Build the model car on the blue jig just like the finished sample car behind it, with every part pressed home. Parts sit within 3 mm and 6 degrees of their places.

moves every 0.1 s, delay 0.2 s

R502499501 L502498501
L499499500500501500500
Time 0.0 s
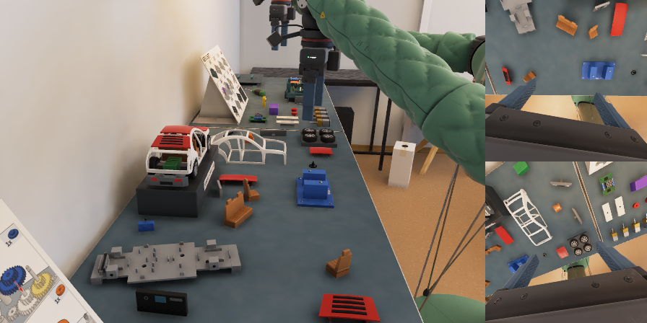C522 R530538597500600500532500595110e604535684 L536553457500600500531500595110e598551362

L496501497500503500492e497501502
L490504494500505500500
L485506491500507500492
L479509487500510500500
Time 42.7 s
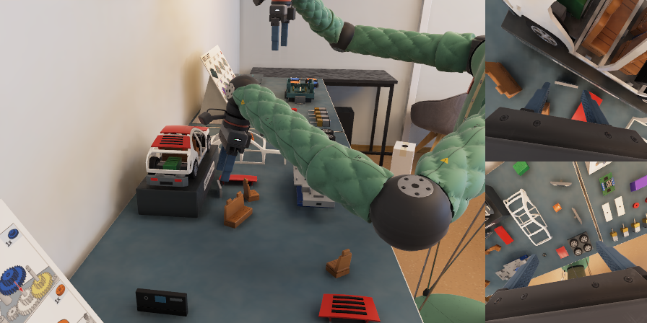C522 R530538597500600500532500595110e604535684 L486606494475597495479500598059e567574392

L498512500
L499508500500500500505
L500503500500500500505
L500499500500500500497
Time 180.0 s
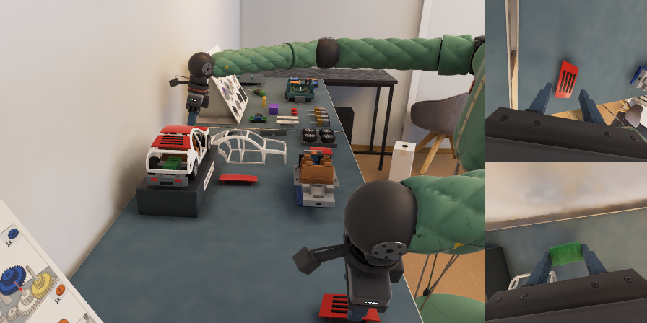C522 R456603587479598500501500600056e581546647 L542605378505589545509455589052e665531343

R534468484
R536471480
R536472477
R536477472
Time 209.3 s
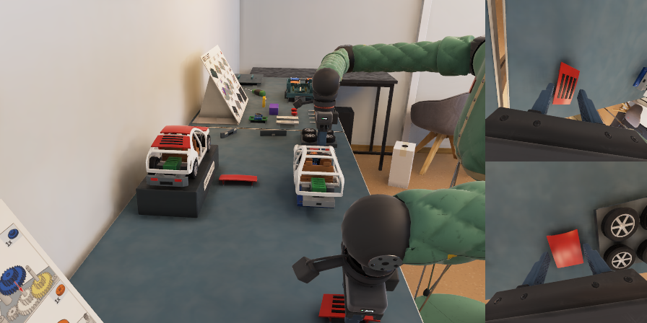C522 R564615569501600500511500599064e609558687 L542611382504589546509454588046e663531343

L501503503
hold
hold
hold
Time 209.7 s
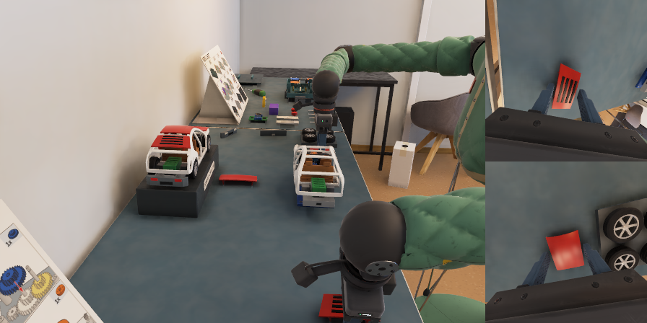C522 R564616569501600500511500599064e608558687 L543614383504589546509454588046e662531343

R501499501500500501495 L501498501500500500495
hold
R502499500500500500495 L501498501500500500495
R502499500500500500495 L502498500500500500495
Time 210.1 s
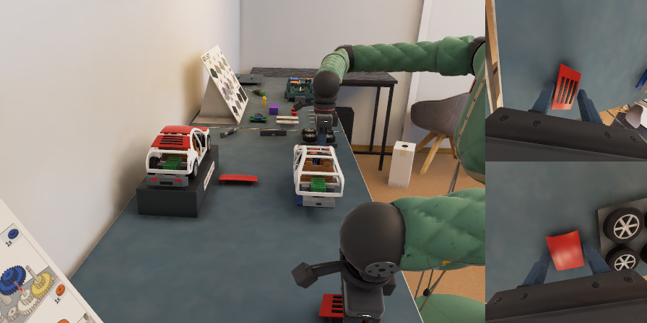C522 R564616569500600500511500599060e609558687 L543614384505589546509454588046e662531343

hold
R501499501500500500495 L501498500500500500495
L501498501500500500495
R501499500500500500495
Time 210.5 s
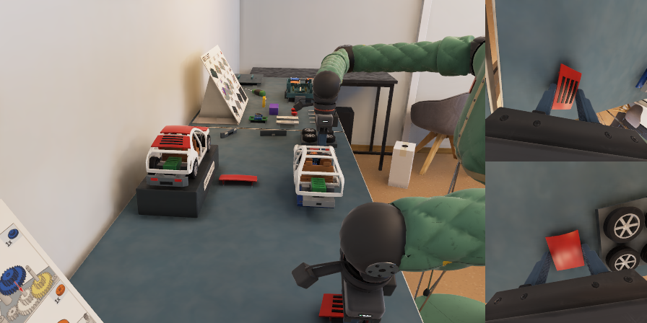C522 R565617569500600500511500599056e609558687 L543614383505589546509454588038e662531343

L501498501500500501495
hold
L501498500500500500504
R501499501500500500504
hold
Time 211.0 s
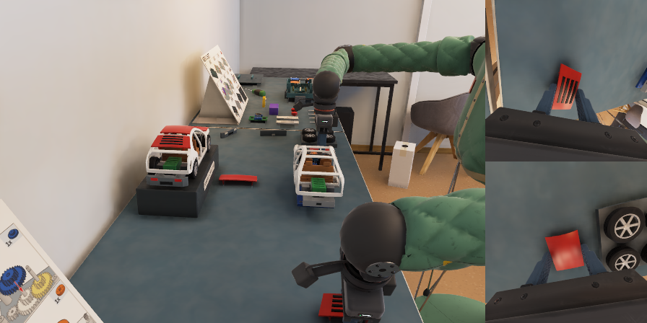C522 R565617569500600500511500599056e608558687 L543614384504589546510454588038e662531343

hold
L502497501
L502496501
L501495501
L501495501
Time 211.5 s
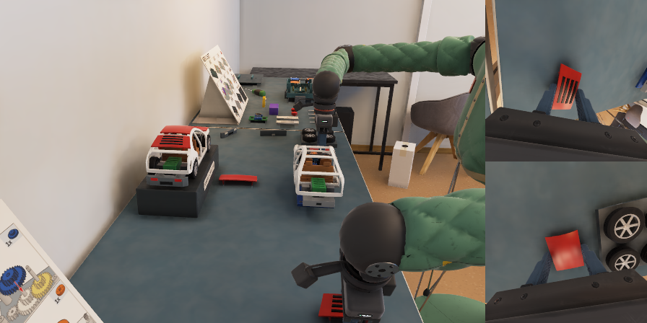C522 R564617569500600500511500599056e608558687 L543614384504589546509454588037e662531343

L501495500
L501495500
hold
hold
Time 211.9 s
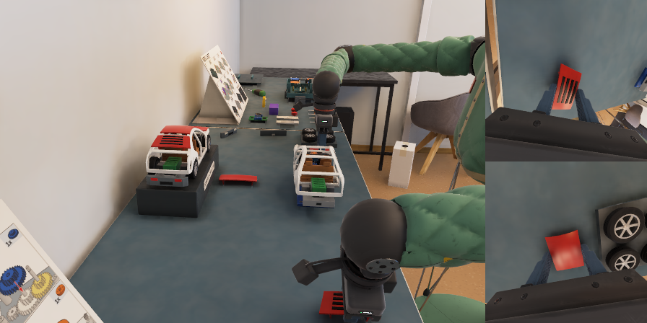C522 R564617569500600500511500599056e608558687 L543613384504589546509454588037e663531343

hold
L502493502
L502488503
L502482505e498504500
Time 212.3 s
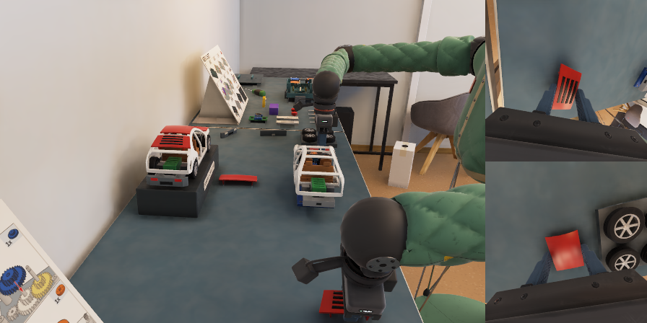C522 R564617569500600500511500599056e608558687 L543612384504589546509454588037e663531343

L502476506
L501469508
L501464511
L501466515
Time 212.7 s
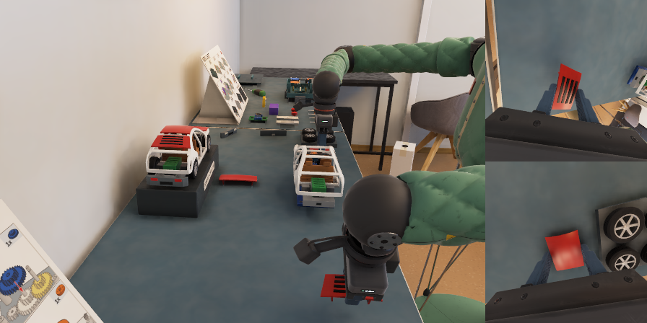C522 R564617569500600500511500599056e608559687 L543604385504589546509454588037e664531343

L502469520
L502474527
L502478534e488505500
L501483539
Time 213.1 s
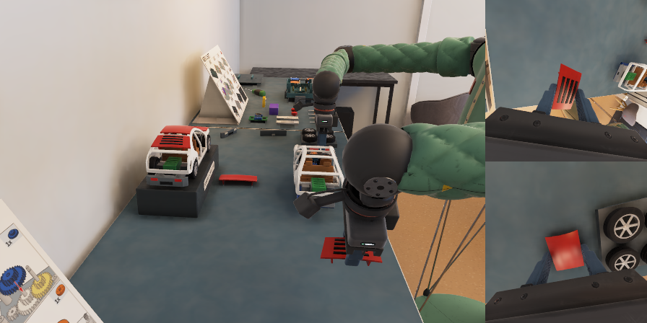C522 R564617569500600500511500599056e608558687 L543590393504589546509454588037e665530343

L501486542
L501488543
L501488543
L501488544
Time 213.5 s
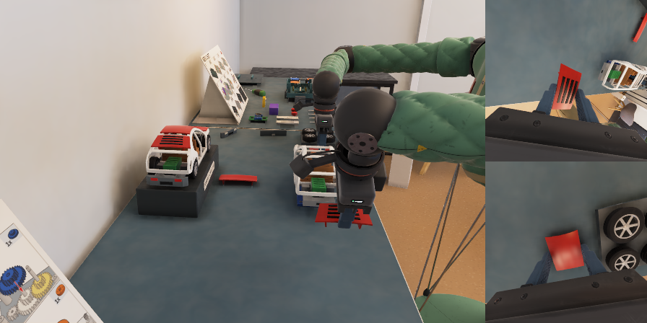C522 R564617569500600500511500599056e608559687 L543584410504589546509454588037e662531343

L501487544e473508502
L501486544500500499500
L501487543
L502489544
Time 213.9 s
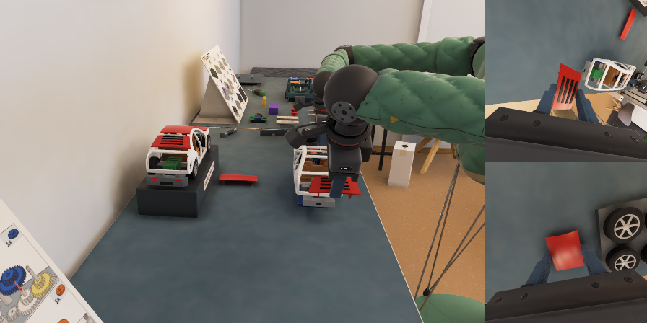C522 R564617569500600500511500599056e608558687 L543579428505589546509454588037e654533344

L502489543
L502491538
L502494533
L503497530
